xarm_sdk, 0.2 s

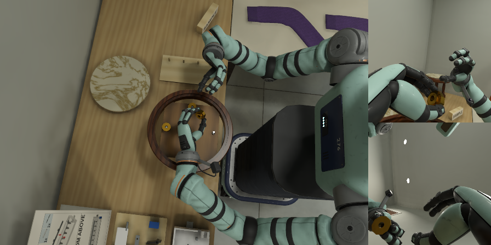R 444 -90 1147, 42 90 -9, -46 30 83, 39, tips 12 14 104, 20 65 105, 5 66 105. L 451 -24 1104, -43 -79 -43, -70 59 -40, 22, tips 13 -22 104, 20 -56 105, 6 -57 105. Base. Camera 484 191 1841, 1 -25 -97, -99 -11 2
right.set_servo_cartesian([444.0, -90.4, 1147.1, 96.2, 33.1, 158.3])
right.set_gripper_position(414)
right.move_thumb(12.4, 13.5, 104.1)
right.move_index(20.1, 65.1, 105.4)
right.move_middle(4.9, 65.6, 105.2)
left.set_servo_cartesian([450.8, -23.9, 1104.4, -137.1, -54.0, -167.4])
left.set_gripper_position(230)
left.move_thumb(13.0, -22.2, 103.9)
left.move_index(20.1, -56.5, 105.4)
left.move_middle(5.6, -56.8, 104.9)
base.move(0.0, 0.0, 0.0)

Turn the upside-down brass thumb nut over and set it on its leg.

right.set_servo_cartesian([444.2, -90.3, 1147.1, 96.2, 33.1, 158.3])
right.set_gripper_position(412)
right.move_thumb(12.5, 13.3, 104.1)
right.move_index(20.1, 65.8, 105.5)
left.set_servo_cartesian([459.3, -21.9, 1114.1, -124.9, -60.4, -176.7])
left.set_gripper_position(72)
left.move_thumb(14.0, -34.8, 100.3)
left.move_index(19.1, -51.4, 104.0)
left.move_middle(5.5, -51.5, 103.3)
